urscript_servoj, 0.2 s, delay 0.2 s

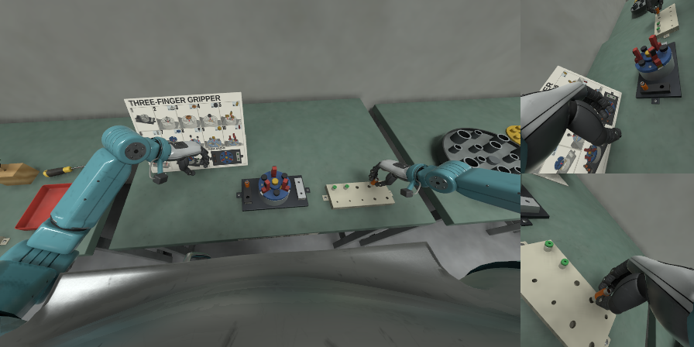R joints 29 81 -67 93 65 -14 16, 388 -474 72, 0 0 -100, 98 17 0, 9, tips 15 35 124, 24 60 125, 6 58 125. L joints 23 37 -27 114 49 -74 -6, 432 176 173, 0 0 -100, -71 71 0, 30, tips 15 -24 124, 24 -70 125, 6 -69 125. Torso joints 459. Base. Camera 96 -6 652, 53 -4 -85, -8 -100 0
servoj([0.4976, 1.4124, -1.1742, 1.6234, 1.1315, -0.2398, 0.2715]) # right
rq_move(231) # right
set_thumb([0.015, 0.035, 0.124]) # right
set_index([0.024, 0.060, 0.125]) # right
set_middle([0.006, 0.058, 0.125]) # right
servoj([0.3964, 0.6394, -0.4711, 1.9943, 0.8539, -1.2955, -0.1120]) # left
rq_move(175) # left
set_thumb([0.015, -0.024, 0.124]) # left
set_index([0.024, -0.070, 0.125]) # left
set_middle([0.006, -0.069, 0.125]) # left
set_torso([0.459])
set_base([0.000, 0.000, 0.0000])

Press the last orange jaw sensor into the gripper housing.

servoj([0.3786, 1.4851, -1.0924, 1.8925, 0.6795, -0.3078, 0.6887]) # right
rq_move(255) # right
set_thumb([0.016, 0.045, 0.121]) # right
set_index([0.023, 0.055, 0.123]) # right
set_middle([0.006, 0.054, 0.123]) # right
set_middle([0.006, -0.070, 0.125]) # left
set_base([0.000, 0.000, -0.0001])
